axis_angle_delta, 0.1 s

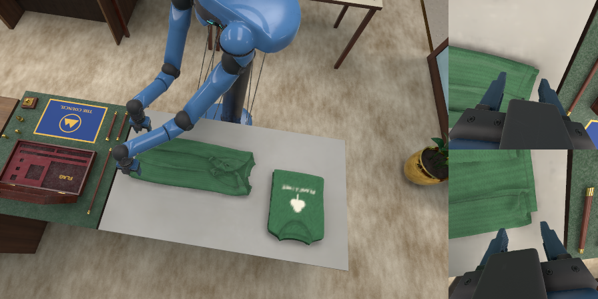R 527 47 92, 7 3 -100, 77 -64 3, 60. L 678 227 92, 7 3 -100, 76 -65 3, 60. Base. Camera 553 797 1396, -24 -30 -92, -84 54 4

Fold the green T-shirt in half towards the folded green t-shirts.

right position: -0.1 0.1 -1.8
left position: 0.0 0.0 -1.9
base: 0.0 0.0 0.0
